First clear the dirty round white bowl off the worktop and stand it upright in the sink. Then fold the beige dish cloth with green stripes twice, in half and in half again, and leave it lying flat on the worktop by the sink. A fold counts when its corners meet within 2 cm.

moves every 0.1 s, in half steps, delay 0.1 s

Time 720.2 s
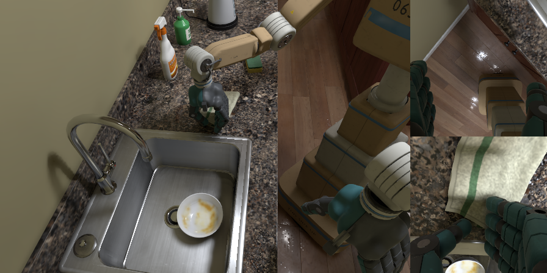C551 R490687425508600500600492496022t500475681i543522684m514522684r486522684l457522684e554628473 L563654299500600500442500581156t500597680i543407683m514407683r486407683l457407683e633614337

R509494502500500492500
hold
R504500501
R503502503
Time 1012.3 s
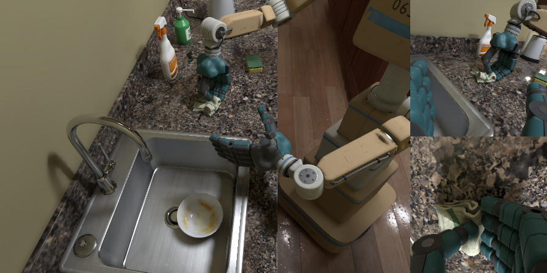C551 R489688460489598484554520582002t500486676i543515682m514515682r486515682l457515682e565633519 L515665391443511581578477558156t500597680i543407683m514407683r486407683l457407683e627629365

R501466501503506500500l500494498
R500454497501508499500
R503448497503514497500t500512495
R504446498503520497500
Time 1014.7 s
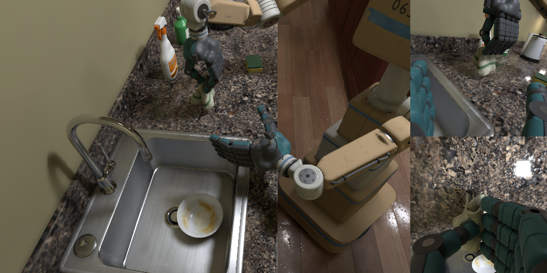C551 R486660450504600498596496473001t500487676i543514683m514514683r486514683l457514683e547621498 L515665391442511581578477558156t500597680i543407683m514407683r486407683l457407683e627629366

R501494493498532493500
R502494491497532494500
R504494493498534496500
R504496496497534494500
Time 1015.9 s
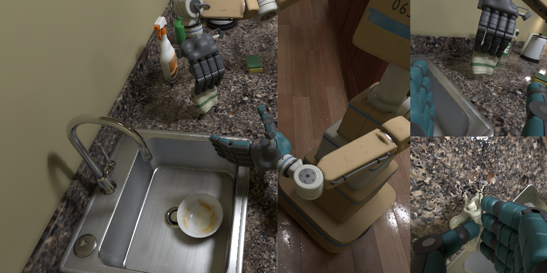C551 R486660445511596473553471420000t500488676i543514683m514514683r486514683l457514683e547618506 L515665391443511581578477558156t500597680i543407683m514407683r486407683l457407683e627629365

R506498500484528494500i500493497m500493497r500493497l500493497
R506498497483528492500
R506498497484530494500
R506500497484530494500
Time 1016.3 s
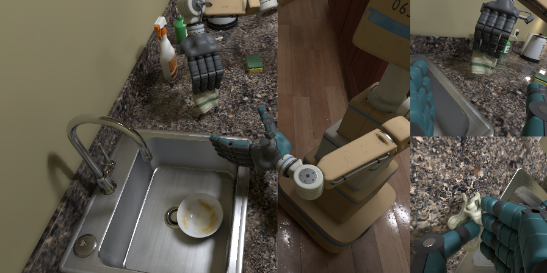C551 R486660445509591459533459415000t500488676i543514683m514514683r486514683l457514683e550619514 L515665391443511581578477558156t500597680i543407683m514407683r486407683l457407683e627629365

R506500497484530494500
R504500498484528494500
R504500498484526494500
R503500497487522493500
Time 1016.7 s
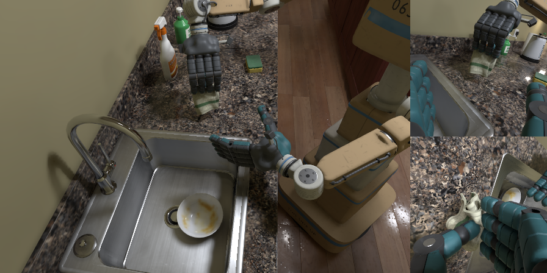C551 R486661444503585448511448415000t500488676i543514683m514514683r486514683l457514683e554620522 L515665391443511581578477558156t500597680i543407683m514407683r486407683l457407683e627629365

R504500498490518496500
R504500498493512499500
R503498500496506499500
hold
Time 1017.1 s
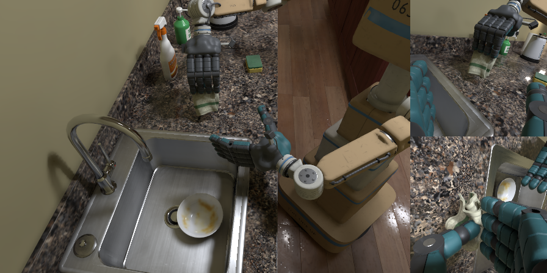C551 R486662443498581441498441419000t500488676i543514683m514514683r486514683l457514683e557621526 L515665391443511581578477558156t500597680i543407683m514407683r486407683l457407683e627629365

R503496500
hold
hold
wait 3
R504494498497502500500
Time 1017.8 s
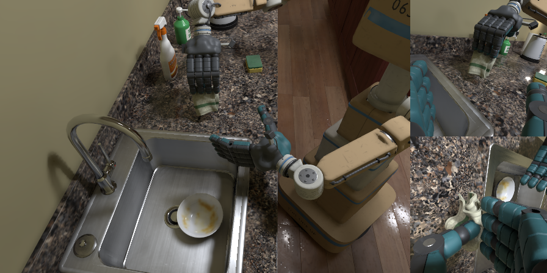C551 R486662443498581441497441420000t500488676i543514683m514514683r486514683l457514683e557621526 L515665391443511581578477558156t500597680i543407683m514407683r486407683l457407683e627629365

R503494494494502500500
R504496493492500500500
R504498490489500500500
R504500490486500501500
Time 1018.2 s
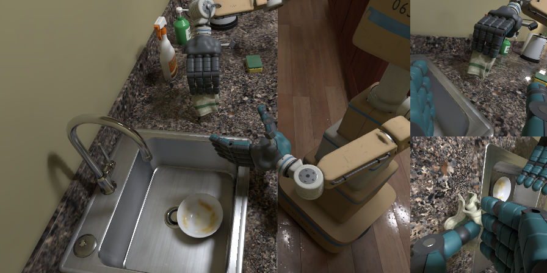C551 R486662441498577436497436423000t500489676i543514683m514514683r486514683l457514683e558621527 L515665391443511581578477558156t500597680i543407683m514407683r486407683l457407683e627629365

R505498488483500501500t500511496
R505498491483500501500
R505500494483502501500
R504502498483502501500
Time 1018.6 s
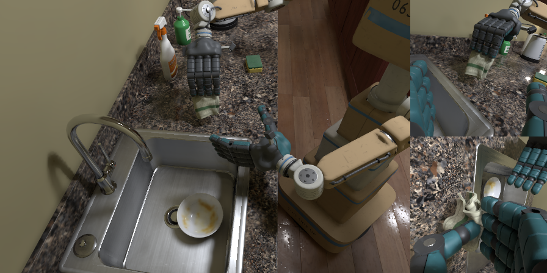C551 R486663439498568427497427432000t500489676i543514683m514514683r486514683l457514683e560623529 L515665391443511581578477558156t500597680i543407683m514407683r486407683l457407683e627629365

R503504500483500501500r500492497
R503510503483500501500
R503516506485500502500m500492497
R505518510487502502500i500492497l500492497
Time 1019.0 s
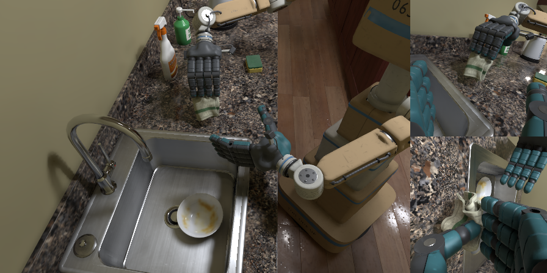C551 R486665440498560420497420440000t500489676i543514683m514514683r486514683l457514683e562624530 L515665391443511581578477558156t500597680i543407683m514407683r486407683l457407683e627629365

R506516514490502502500
R504516520
R502514524
R501514525
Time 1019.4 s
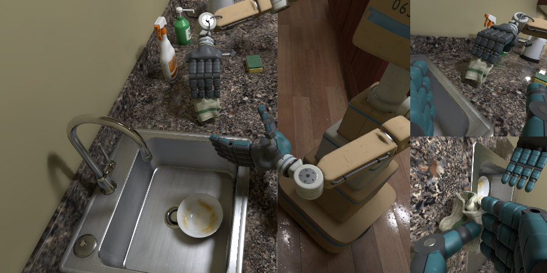C551 R486669443496555417498417445000t500489676i543514683m514514683r486514683l457514683e565626531 L515665392443511581578477558156t500597680i543407683m514407683r486407683l457407683e627629365

R504514525
R504514525
R504514522
R505514521
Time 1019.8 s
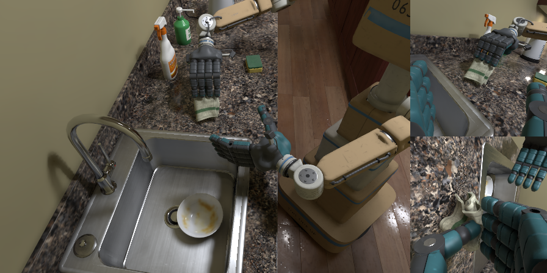C551 R486673448497555417498417445000t500489676i543514683m514514683r486514683l457514683e566625533 L515665392443511581578477558156t500597680i543407683m514407683r486407683l457407683e627629365

R505514521
R505514521
R504514520
R504514522501500499500
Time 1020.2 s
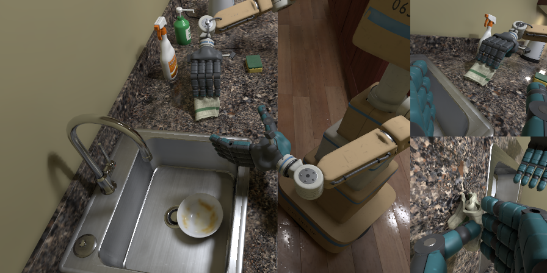C551 R487678454497555417498417445000t500489676i543514683m514514683r486514683l457514683e567625534 L515665391442511581578477558156t500597680i543407683m514407683r486407683l457407683e627629365

R505512524503500500500
R504510522
R504506520
R503504514503500500500
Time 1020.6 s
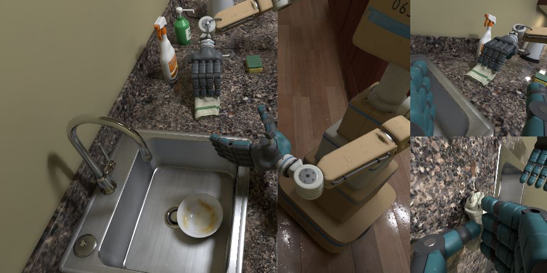C551 R487681458497556417498417444000t500489676i543514683m514514683r486514683l457514683e568625535 L515665392443511581578477558156t500597680i543407683m514407683r486407683l457407683e627629365

R505502510
R504498504
hold
R503496500
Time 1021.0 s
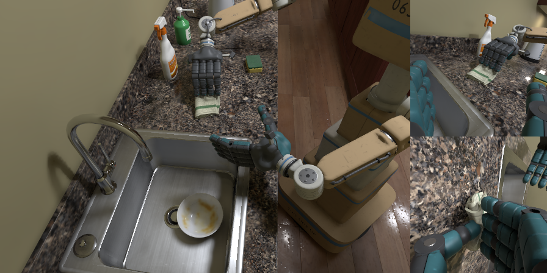C551 R487682460497557418498418443000t500489676i543514683m514514683r486514683l457514683e568625535 L515665391443511581578477558156t500597680i543407683m514407683r486407683l457407683e627628365

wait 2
R504500501
R503504503
R503504506
R503504506
